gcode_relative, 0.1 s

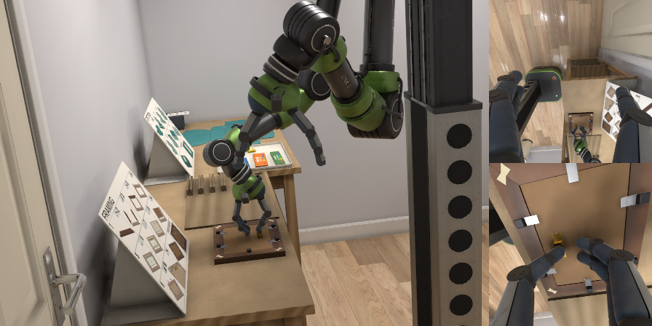R 401 -49 843, 0 0 -100, 100 -10 0, 15, tips 0 -17 146, 12 16 147, -12 16 147. L 358 497 1192, 2 2 -100, 99 -14 2, 126, tips 0 75 145, 12 -74 147, -12 -74 147. Base. Camera 451 1565 1502, -3 -96 -28, -99 6 -11

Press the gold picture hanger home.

T1 G91 G1 X-0.1 Y0.0 Z-1.2 A0.0 B0.0 C0.0 S15.2
